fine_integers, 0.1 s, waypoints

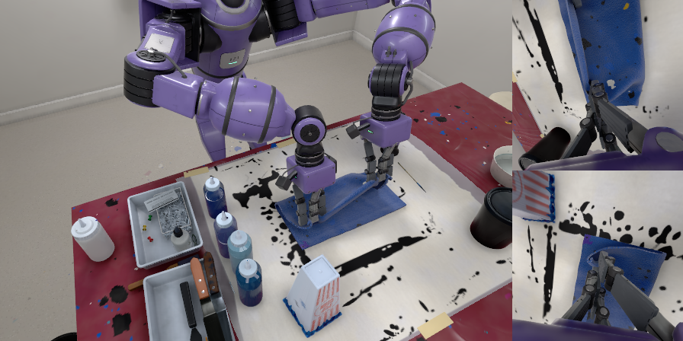R 704 -34 46, 26 0 -97, -97 0 -26, 0. L 690 169 89, 26 -1 -97, -97 0 -26, 0. Camera 1089 -333 708, -64 26 -72, 40 92 -3
70390,-3431,4580,-20812,20804,-2742,0,69032,16874,8905,-20802,20857,-2844,0

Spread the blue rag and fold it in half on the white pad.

70245,-3398,4744,-20809,20827,-2761,13,68721,16978,9847,-20853,20884,-2724,0
